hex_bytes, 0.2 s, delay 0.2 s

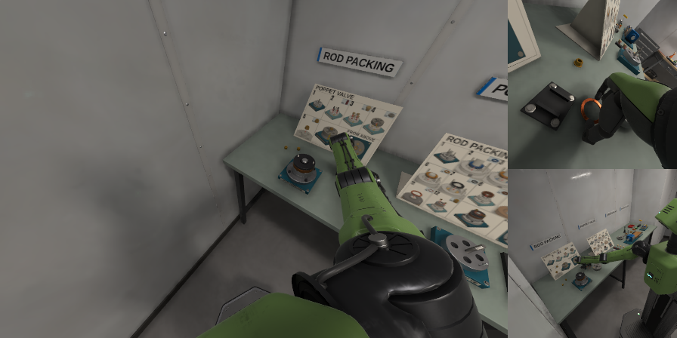R 447 643 493, 0 100 0, 82 0 -58, 30, tips 15 16 108, 16 77 109, 7 45 64, -10 43 57. Base. Head -26 49. Camera 651, 0 75 66, 100 0 0

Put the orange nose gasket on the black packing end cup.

80D7F074B8158018B9DA1800800800800800800800800800800800800800800800800800
